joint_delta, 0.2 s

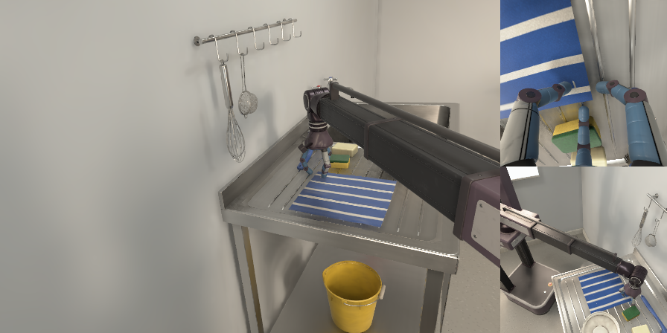R joints 5 250 250 0 -90 -5, 985 -82 910, 0 0 -100, 100 1 0, 44, tips 0 -30 146, 26 15 147, -26 16 147. Torso joints 675. Camera 48 365 1428, 89 -20 -42, -27 -96 -12

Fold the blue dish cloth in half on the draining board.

R500500500500500500499t500501500i498499500m501499500
